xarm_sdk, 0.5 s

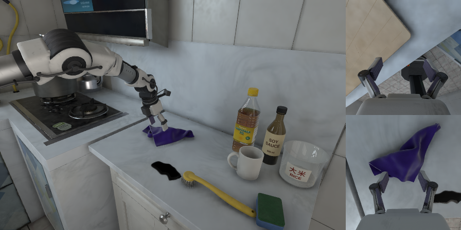R 527 -787 78, 21 -23 -95, -74 -67 0, 73. L 680 247 78, 0 0 -100, 0 -100 0, 96. Camera -262 -792 497, 90 -7 -42, -7 -100 1
right.set_servo_cartesian([527.2, -787.0, 77.8, -179.8, -17.9, -48.2])
right.set_gripper_position(650)
left.set_servo_cartesian([679.6, 247.4, 78.5, -179.9, 0.1, 0.0])
left.set_gripper_position(850)

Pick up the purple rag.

right.set_servo_cartesian([529.6, -790.3, 64.1, -179.9, -18.0, -48.1])
left.set_servo_cartesian([679.5, 247.4, 78.5, -180.0, 0.0, 0.0])
